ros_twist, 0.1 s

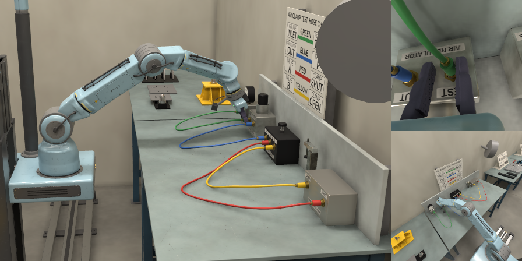R 775 102 921, 39 -1 -92, 0 100 -1, 27. Base. Camera 248 -1956 1519, 15 94 -30, 99 -16 2

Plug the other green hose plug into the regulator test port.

twist: {linear: {x: -0.041, y: -0.002, z: 0.140}, angular: {x: 0.00, y: 0.00, z: 0.00}}
gripper: {position: 0.027}
cmd_vel: {linear: {x: 0.000, y: 0.000}, angular: {z: 0.00}}
